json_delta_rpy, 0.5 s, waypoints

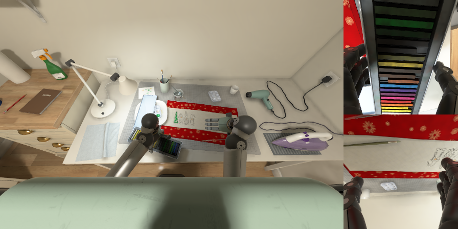R 453 -278 891, 50 1 -87, -1 100 1, 126, tips 0 -73 145, 23 72 147, 0 72 147, -23 72 147. L 379 99 807, -1 1 -100, -94 33 2, 105, tips 0 64 146, 23 -59 147, 0 -59 147, -23 -59 147. Base. Head 0 56. Camera 124 0 1482, 56 0 -83, 0 -100 0

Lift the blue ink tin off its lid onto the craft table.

{"right": {"position": {"x": -0.6, "y": 0.3, "z": 0.2}, "thumb": {"thumb_x": 0.0, "thumb_y": 0.0, "thumb_z": -0.1}, "index": {"index_x": 0.0, "index_y": -0.1, "index_z": 0.1}, "middle": {"middle_x": 0.0, "middle_y": 0.8, "middle_z": -0.2}, "ring": {"ring_x": 0.0, "ring_y": 0.7, "ring_z": -0.2}}, "left": {"position": {"x": -62.0, "y": -11.9, "z": -5.4}, "rotation": {"roll": 0.0, "pitch": 0.3, "yaw": 20.0}, "grip": 0.72, "thumb": {"thumb_x": 0.0, "thumb_y": -17.8, "thumb_z": 2.0}, "index": {"index_x": 0.0, "index_y": 9.4, "index_z": 0.9}, "middle": {"middle_x": 0.0, "middle_y": 9.4, "middle_z": 1.0}, "ring": {"ring_x": 0.0, "ring_y": 9.4, "ring_z": 0.9}}, "base": {"forward": -0.1, "left": 0.2, "turn_left": 0.0}}
